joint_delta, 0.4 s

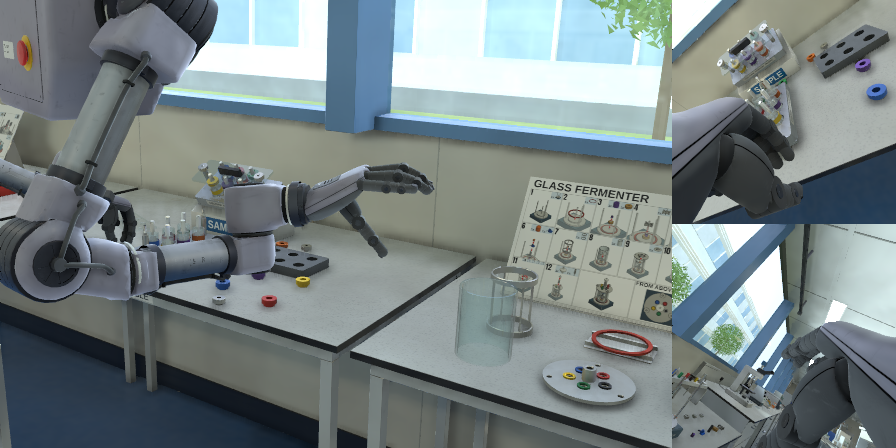R joints -39 7 126 -97 -50 101, 321 -378 1151, 61 -61 -50, 35 -35 87, 96, tips 15 -12 123, 26 105 124, 5 106 125, -16 106 122, -40 102 103. L joints -56 32 119 -31 -40 82, 216 417 929, 11 5 -99, -86 -50 -12, 24, tips 15 -28 124, 22 -67 125, 5 -66 125, -11 -40 66, -27 -38 59. Torso joints 609. Base. Camera -393 -1110 1425, 60 75 -27, 78 -62 3

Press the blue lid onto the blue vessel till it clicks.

R504502499504499496500t500500500i500500500m500500500r500500500l500500500 L506495501505498490499t500500500i500499500m500500500r500500500l500500500 B567479540
